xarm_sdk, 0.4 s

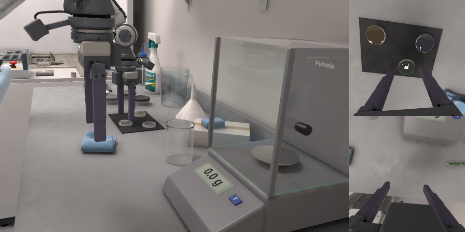R 549 -410 1065, 0 0 -100, 2 -100 0, 80. L 704 39 940, -1 -1 -100, 25 -97 1, 60. Camera 483 -924 1243, 36 89 -30, 93 -36 4
right.set_servo_cartesian([548.9, -409.6, 1065.4, -179.9, 0.2, 0.9])
right.set_gripper_position(850)
left.set_servo_cartesian([703.6, 39.1, 940.1, 179.4, 0.6, 14.5])
left.set_gripper_position(639)

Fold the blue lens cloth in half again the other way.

right.set_servo_cartesian([548.9, -409.5, 1065.2, -179.9, 0.2, 0.9])
left.set_servo_cartesian([671.5, -7.2, 980.0, 179.4, 0.2, 2.1])
left.set_gripper_position(320)
